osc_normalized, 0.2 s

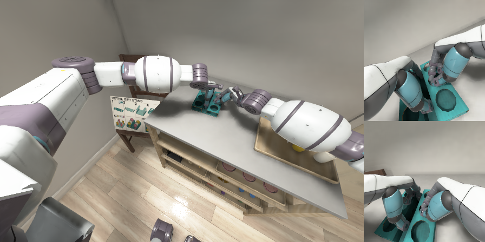R 787 40 876, 1 67 -74, 100 -2 0, 0, tips 23 49 153, 25 68 154, 9 55 93. L 786 83 866, 0 -14 -99, -100 3 0, 53, tips 23 -8 153, 22 -108 154, 9 -54 93. Base. Head 22 52. Camera 206 28 1376, 57 23 -79, 38 -93 0

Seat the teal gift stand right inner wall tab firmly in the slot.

[-0.002, -0.002, 0.013, 0.000, 0.000, 0.000, 0.36, -0.007, -0.012, -0.002, -0.003, 0.007, 0.000, 0.000, 0.000, 0.000, 0.000, 0.000, 0.000, 0.000, 0.000, 0.000, 0.12, -0.007, 0.000, 0.000, 0.000, 0.000, 0.000, 0.000, 0.000, 0.000, 0.000, 0.000, 0.000, 0.000, 0.000]
